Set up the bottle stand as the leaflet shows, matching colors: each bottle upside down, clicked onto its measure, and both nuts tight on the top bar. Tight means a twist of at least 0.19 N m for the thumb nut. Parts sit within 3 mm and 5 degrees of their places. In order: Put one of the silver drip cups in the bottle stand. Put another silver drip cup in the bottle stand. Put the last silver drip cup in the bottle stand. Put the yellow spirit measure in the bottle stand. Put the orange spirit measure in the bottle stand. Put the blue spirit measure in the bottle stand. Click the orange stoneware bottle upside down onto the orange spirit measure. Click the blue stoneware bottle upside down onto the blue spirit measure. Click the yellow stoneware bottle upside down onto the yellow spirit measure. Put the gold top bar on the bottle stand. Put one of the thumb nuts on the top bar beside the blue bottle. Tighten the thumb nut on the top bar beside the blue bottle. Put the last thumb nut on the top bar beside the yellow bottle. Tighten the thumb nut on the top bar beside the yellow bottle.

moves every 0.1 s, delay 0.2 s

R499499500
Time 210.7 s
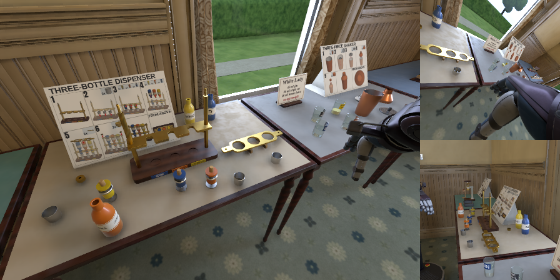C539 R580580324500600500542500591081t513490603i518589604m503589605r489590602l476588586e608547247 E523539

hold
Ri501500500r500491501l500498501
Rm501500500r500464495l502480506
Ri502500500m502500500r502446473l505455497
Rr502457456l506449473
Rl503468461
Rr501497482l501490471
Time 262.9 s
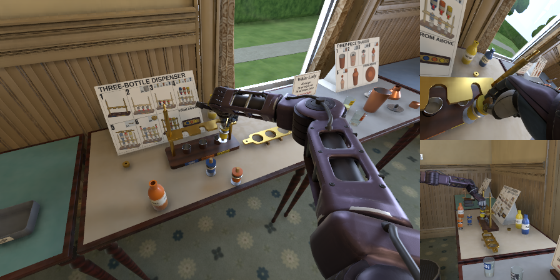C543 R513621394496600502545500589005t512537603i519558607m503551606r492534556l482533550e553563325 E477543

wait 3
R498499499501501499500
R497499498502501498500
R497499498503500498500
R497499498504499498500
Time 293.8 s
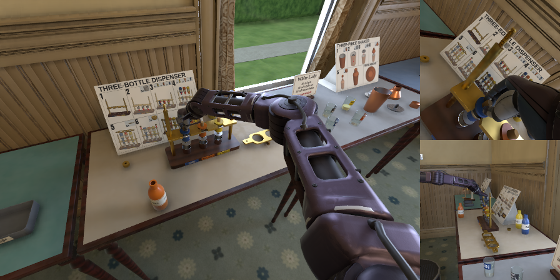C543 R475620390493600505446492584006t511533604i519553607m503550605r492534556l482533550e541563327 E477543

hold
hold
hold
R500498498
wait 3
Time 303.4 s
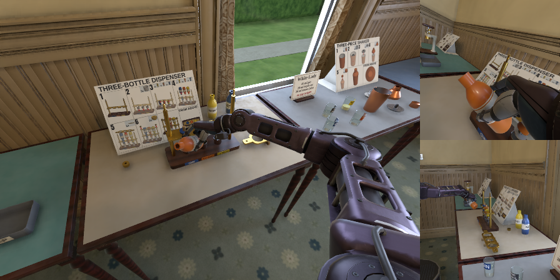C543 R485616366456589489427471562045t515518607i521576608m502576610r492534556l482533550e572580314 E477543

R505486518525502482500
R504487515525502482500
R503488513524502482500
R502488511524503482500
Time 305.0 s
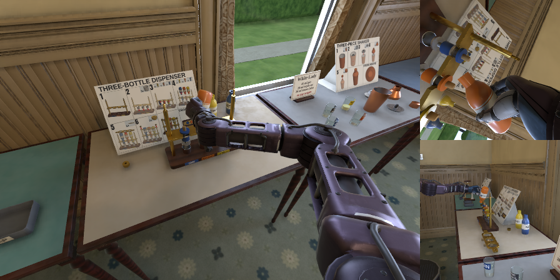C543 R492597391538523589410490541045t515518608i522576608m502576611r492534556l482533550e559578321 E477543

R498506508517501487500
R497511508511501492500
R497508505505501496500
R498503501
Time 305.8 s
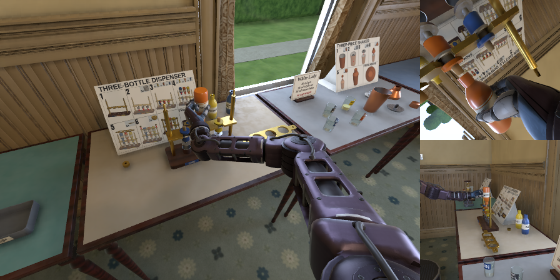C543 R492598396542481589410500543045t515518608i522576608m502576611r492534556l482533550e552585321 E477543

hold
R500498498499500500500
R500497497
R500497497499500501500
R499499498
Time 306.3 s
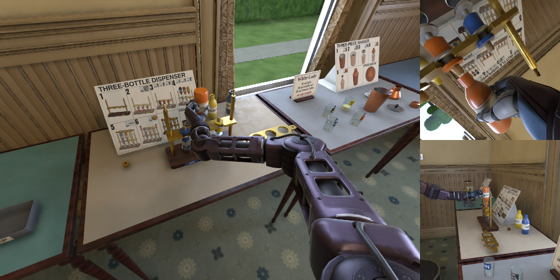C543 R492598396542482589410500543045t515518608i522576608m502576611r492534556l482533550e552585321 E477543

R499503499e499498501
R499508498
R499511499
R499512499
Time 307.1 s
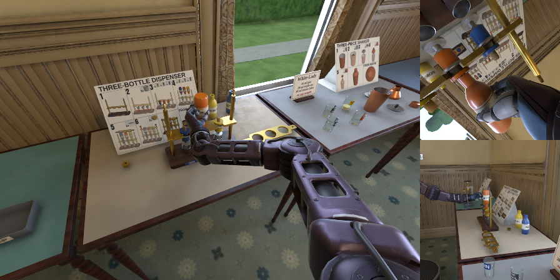C543 R491604396542483589410500543045t515518607i522576608m502576611r492534556l482533550e551587321 E477543

R500504499
hold
R499503499
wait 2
R499502500t500508499i498503500m504505496r500500499l500500499
R499500500t500512498i498493501m504496496r500500497l500500498
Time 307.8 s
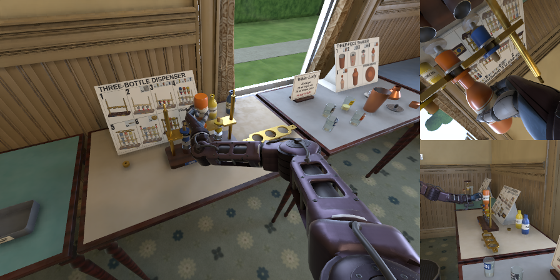C543 R491605396543483589410499543045t513518607i521576608m501576610r492534556l482533550e550587321 E477543

Rt502527492i498483501m503486495l501500498
R498499497t503526493l501500498
R493501486t503521493i500486499m500489498r500500498l501500498
R489504473500500498500t502512496i500492499m500495499r500500498
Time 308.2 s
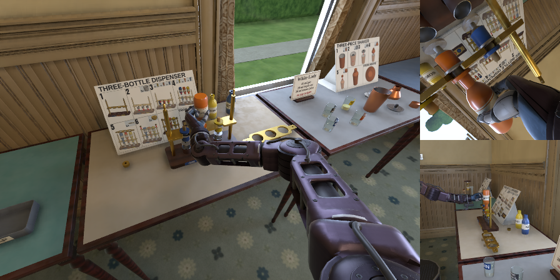C543 R491605396542483589410499543046t512518607i519576608m504576607r492534553l482533548e550587321 E477543

R493510462501499492500t500502498i501498499m499500499r500500498l500500498
R506513459502499485500t500498499i501496499m501498499r500500498l500500498e519512489
R526516469504499478500t498479501i500503499r500500502l500500502e532513484
R539516478505499473500t499473500i500512499m501510500e539506483
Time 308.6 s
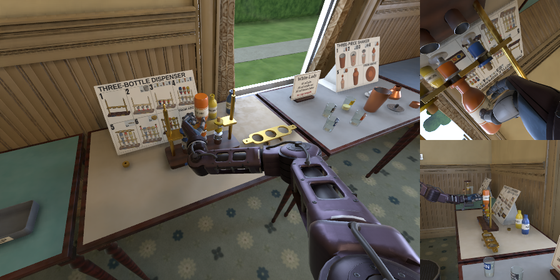C543 R490607386541480589410505543035t514524604i520571607m504573606r492534551l483533546e551589320 E477543

R544516484505500470500m500512500
R544514485505500469500i500509499r500500502
R542513486505500470500l500500502
R541512486504501470500r500500502
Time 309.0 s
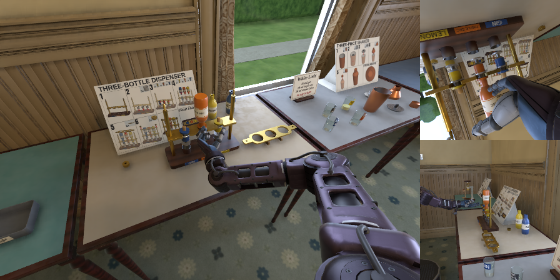C543 R504613377529462588417535543072t513497605i520582606m505582606r492534553l482533548e565591314 E477543

R538510487504501470500
R535509488504501470500
R532508489504501470500
R527506490504501471500e516488491
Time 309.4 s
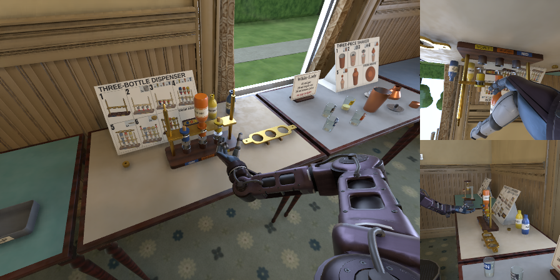C543 R519617372510448585438564546076t513495605i520584605m505584605r492534555l482533550e577587308 E477543

R523505492504501471500e513488493
R520504493504501470500
R517504494503500470500
R514503495502500470500
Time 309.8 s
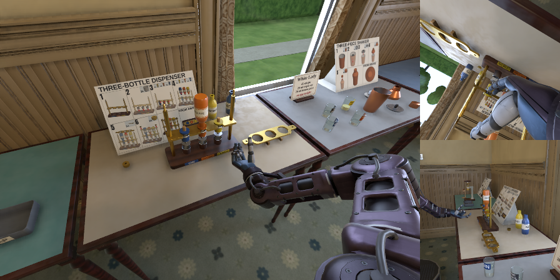C543 R529620369488444582469581551076t513495605i520584605m505584605r492534555l482533550e584582304 E477543

R512501496502500470500
R511500497502500470500
R509500498502500470500
R507500498502500470500
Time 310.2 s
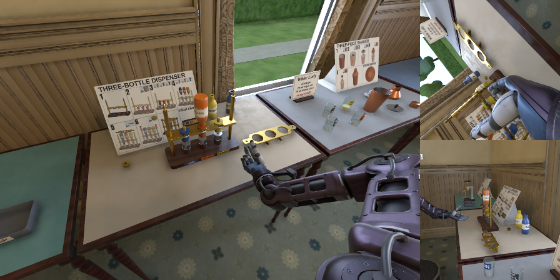C543 R534622367465451580504584554076t513495605i520584605m505584605r492534555l482533550e589579301 E477543

R506499499502500470500
R505498499502500471500
R504498499502500475500
R502499500501499481500
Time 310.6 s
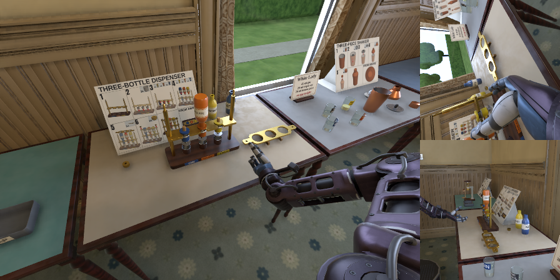C543 R537623366448467579538574556076t513495605i520584605m505584605r492534555l482533550e591576299 E477543

R500499500501500489500
R499499500500500496500
hold
hold
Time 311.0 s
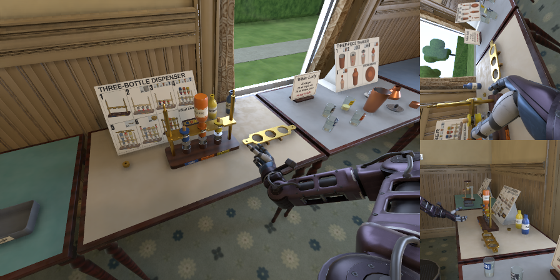C543 R537623366441479578554562557076t513495605i520584605m505584605r492534555l482533550e592575299 E477543

R500500499
B501498501
B503492505
B507483509
B511474514
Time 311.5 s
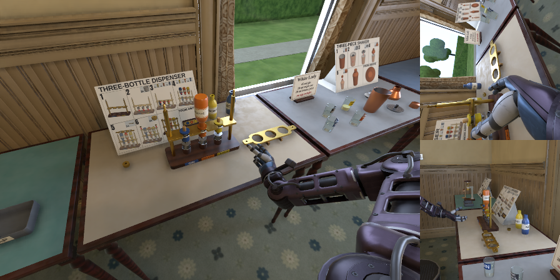C543 R538623366441479578553563557076t513495605i520584605m505584605r492534555l482533550e592575299 E477543

B515465518
B518458522
B520452526
B522447529
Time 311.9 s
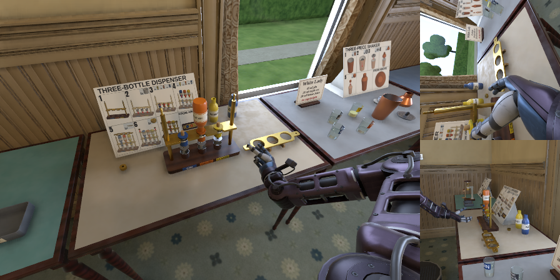C543 R538623366441479578553563557076t513495605i520584605m505584605r492534555l482533550e592575297 E477543

B524445530
B525443531
B525442531
B525442531
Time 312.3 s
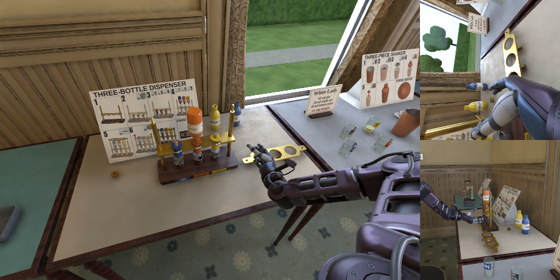C543 R538623366441479578553563557076t513495605i520584605m505584605r492534555l482533550e591575296 E477543

B524445529
B522449527
B520454525
B517461522
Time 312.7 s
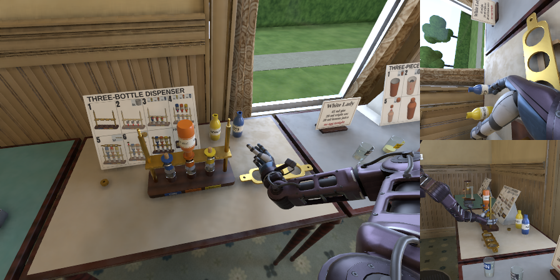C543 R537623366441479578553563557076t513495605i520584605m505584605r492534555l482533550e590575295 E477543

B513469517
B509477512
B506486507
hold
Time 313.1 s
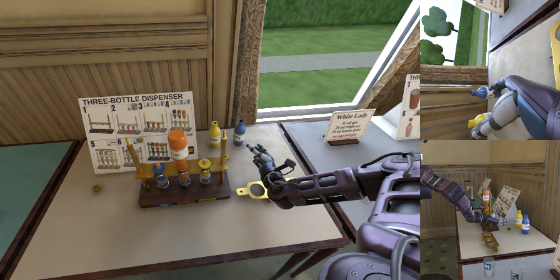C543 R537623366441479578553563557076t513495605i520584605m505584605r492534555l482533550e591575297 E477543

hold
hold
hold
hold
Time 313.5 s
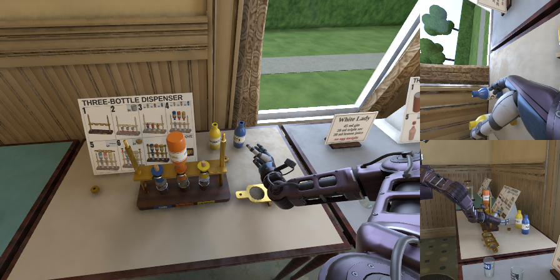C543 R537623366441479578553563557076t513495605i520584605m505584605r492534555l482533550e592575299 E477543

hold
hold
R499500501500500499500
R502505511501500492500
R505511524502499484500
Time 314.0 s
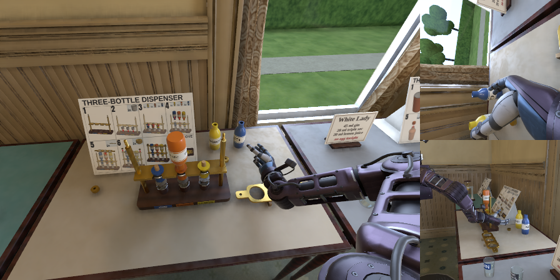C543 R537623366441479578553563557076t513495605i520584605m505584605r492534555l482533550e592575299 E477543

R506519536502499477500
R504522542503499473500
R503521542503500470500
R502516538503500470500
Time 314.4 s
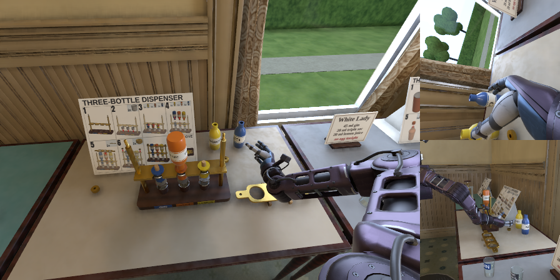C543 R539628375437489577563550559076t513495605i520584605m505584605r492534555l482533550e589577302 E477543

R502510532503500470500
R501507525503499472500
R499512518502500480500
R496518511501500490500
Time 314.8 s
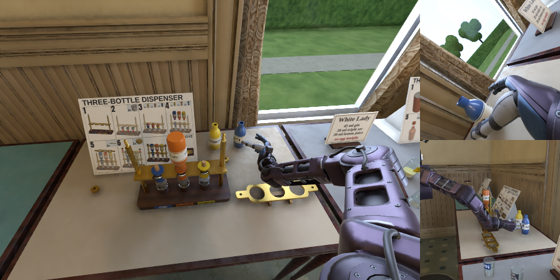C543 R541636390436511576577518561076t513495605i520584605m505584605r492534555l482533550e579581309 E477543

R496515505
hold
hold
hold
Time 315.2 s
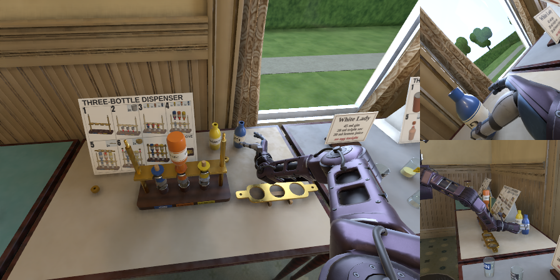C543 R540642396439520576578503562076t513495605i520584605m505584605r492534555l482533550e573585312 E477543

hold
hold
hold
R493501505
R487503510e483504508
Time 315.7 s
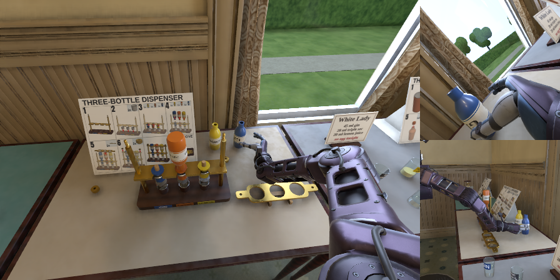C543 R540642396439521576579503562076t513495605i520584605m505584605r492534555l482533550e572585312 E477543

R483504514
R484503515
R487503514
R490502511
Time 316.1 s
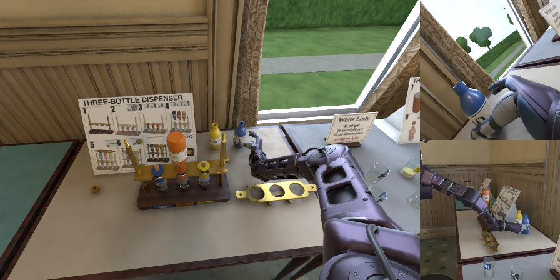C543 R535644400439520576578503562076t513495605i520584605m505584605r492534555l482533550e567587314 E477543

R493501507
hold
hold
hold
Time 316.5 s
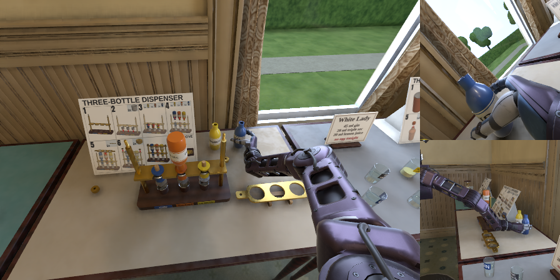C543 R532645405439520576578503562076t513495605i520584605m505584605r492534555l482533550e561590316 E477543

hold
Rt501506500i498495500m498494500
Rt502519500i498486501m498483500
Rt503530500i499482501m498487502
Rt503530500i501489502m499491503
Rt502525499i501491502m499492503
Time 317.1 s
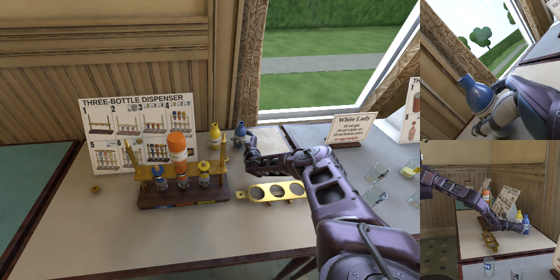C543 R532645405439521576579503562062t514502605i519578606m503577605r492534555l482533550e560590316 E477543

Rt501529496i502492502m499491503
Rt500535492i502487501m499488501
Rt498535491i501485500
Rt497535490i500483500
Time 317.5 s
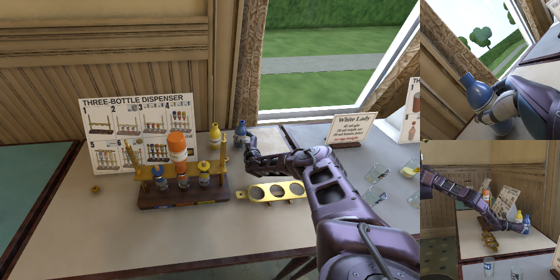C543 R532645405439521577579503562046t517516607i520575608m502574610r492534555l482533550e560590316 E477543

Rt495535490
R500500499
hold
hold
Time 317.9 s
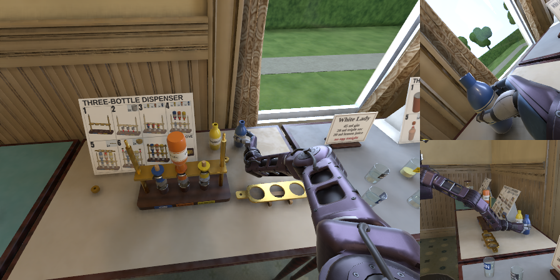C543 R532645405439520576579503562045t514518607i521576608m502576611r492534555l482533550e561590316 E477543

R500494499
R500487499500501499500
R500483499
R498484499
R499489499
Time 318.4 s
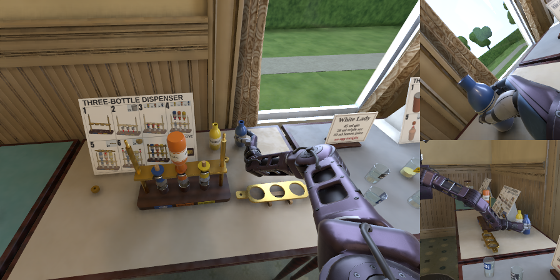C543 R532643404439521577579503561045t508518607i521575608m501577611r492534555l482533550e562588316 E477543

hold
hold
hold
hold
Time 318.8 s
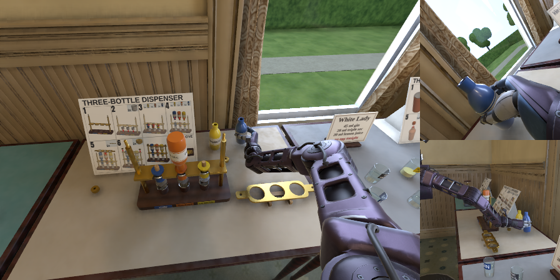C543 R532639405440521577579503561045t506519607i521575608m502578611r492534555l482533550e564585316 E477543

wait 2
R495484495498498507500
R490468491496497516500
R486454488494497524500
R482450485492496527500
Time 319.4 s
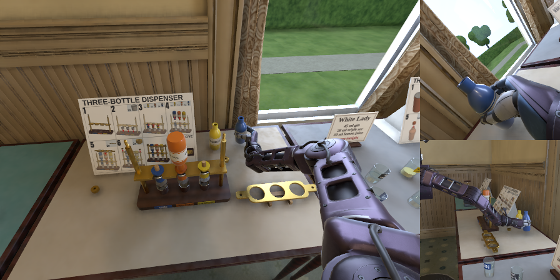C543 R531635404437519576578509562045t506519607i521575608m502578611r492534555l482533550e565584316 E477543

R480447484491496529500
R478447483491496530500
R477449483492496530500
R476451483492496530500
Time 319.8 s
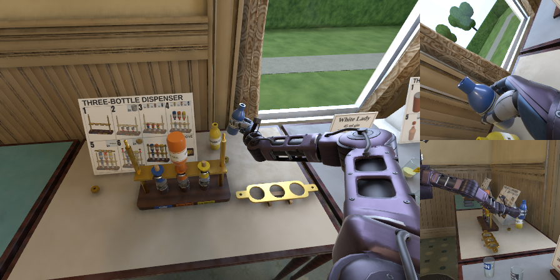C543 R523616398430502572566543562045t506519607i521575608m502578611r492534555l482533550e576573313 E477543

R475452483491496530500
R475455482491497530500
R473456480490497530500
R472459480490497530500e501489500
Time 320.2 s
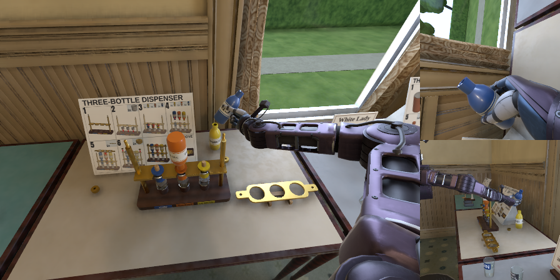C543 R514596392430482570539572557045t505519607i521575608m502578611r492534555l482533550e583567310 E477543

R470462480490497529500
R469464479490498529500
R469467478489499529500
R468470477489499529500
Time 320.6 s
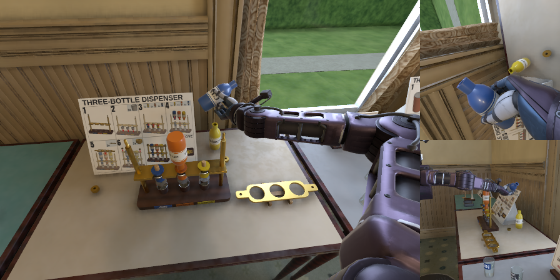C543 R503579384439465571503589546045t505519607i522575608m502578611r492534555l482533550e583562309 E477543

R467473476489498529500
R466476476490498528500
R465479475489499529500
R465482474489500529500
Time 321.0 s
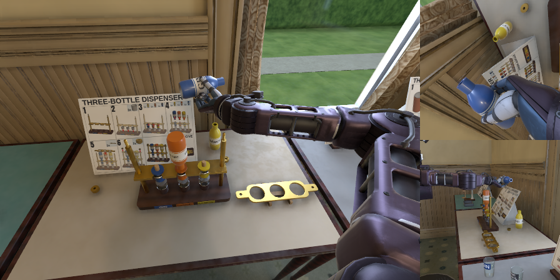C543 R492567375454456577466589531045t505519607i522575608m502578611r492534555l482533550e580562312 E477543

R465487474489500529500
R465490473489499529500
R466494473489500529500
R467499472489500529500
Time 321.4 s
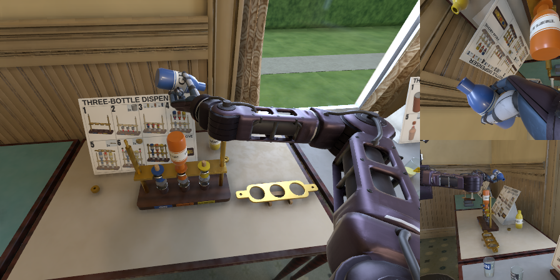C543 R479560366473454584433572518045t505519607i522575608m502578611r492534555l482533550e571566318 E477543

R468507471490501529500e460532507
R471514471490502529500e459538502
R474523471491503529500
R477533470491503529500e461563481
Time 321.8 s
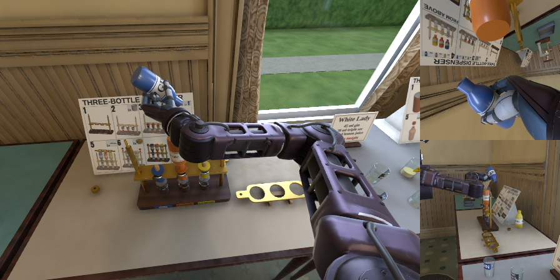C543 R467562355491460591410542510045t506519607i522575608m502578611r492534555l482533550e556577322 E477543

R482542472492503528500e466577464
R487549474493504526500e473581448
R492554479495505522500e482572439
R496553484496505517500e492551447
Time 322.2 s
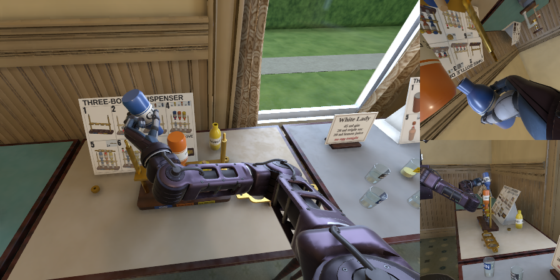C543 R460576345509473596401505511045t506520607i522575608m502578611r492534555l482533550e541601315 E477543

R498547492498503511500
R499535500499502506500
R499519503
R499507501
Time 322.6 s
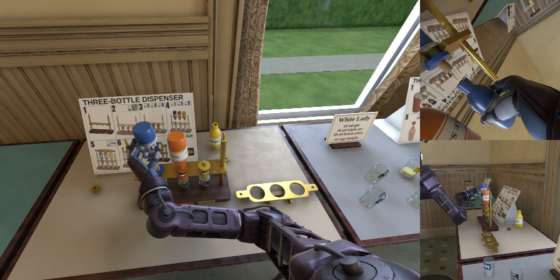C543 R459597340519481596403484516045t506520607i522575608m502578611r492534555l482533550e537623296 E477543

hold
hold
hold
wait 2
R499499499499500501500
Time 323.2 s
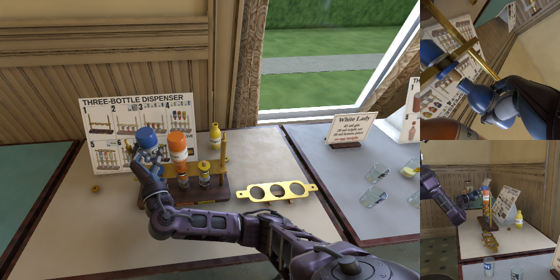C543 R459600341520482596403483517045t506520607i522575608m502578611r492534555l482533550e537624293 E477543

R500499499497500502500
R500500499496500502500
R500500499496500502500
hold
hold
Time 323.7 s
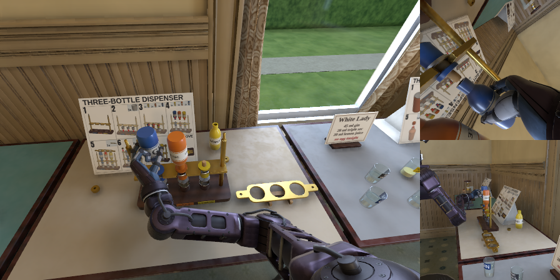C543 R459600341520486597403482518045t506520607i522575608m502578611r492534555l482533550e537624293 E477543

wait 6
R500500498499500500500
R500504498
R499508498
R499511499
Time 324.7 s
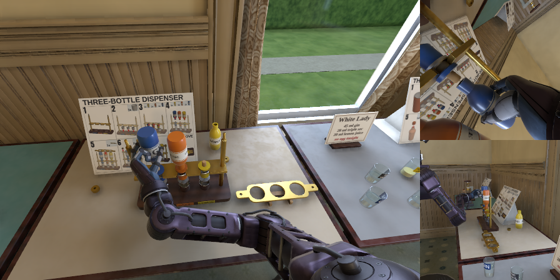C543 R459600341521488597403481518045t506520607i522575608m502578611r492534555l482533550e536624293 E477543

R499512499
R499513500
R499512500
R500508500
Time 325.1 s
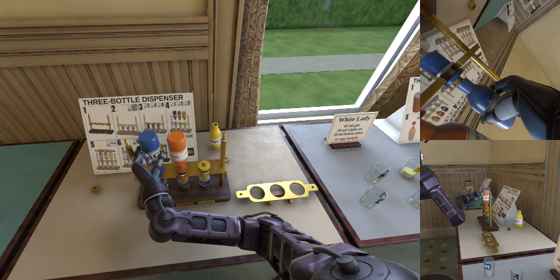C543 R459604341521488597403481518045t506520607i522575608m502578611r492534555l482533550e537625291 E477543

hold
hold
hold
R499502500t504517498i500492501m501491500
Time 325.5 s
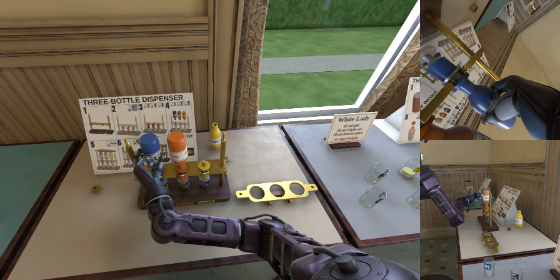C543 R459607341521488597404480518044t503520606i521575608m500579611r492534555l482533550e538626291 E477543

R499501500t501500500i500499500m500499500
R499500500t500498500i500502500m500499500
R499500498t509480499i499507498m503504497
R496501486500500499500t509501501i498497500m505498496r500500498l500500498
R494501471500500500500t508523497i498485501m504487496e494506489
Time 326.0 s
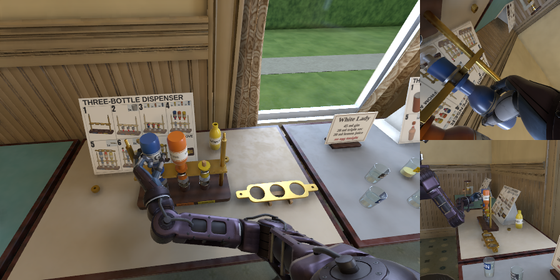C543 R459607341521488597403481518050t503517606i521578607m500580610r492534555l482533550e538626291 E477543

R496493460498499506500t505537493i499482501m502483497r500500497e493512477
R501482459496498513500t503527492i499487499m500486497l501500498e494515469
R512471471494498520500t500473500i501507497m501505499r500500502l500500502e499512474
R522464486492498525500t499462503i501517498m500512500l500500502e504506487
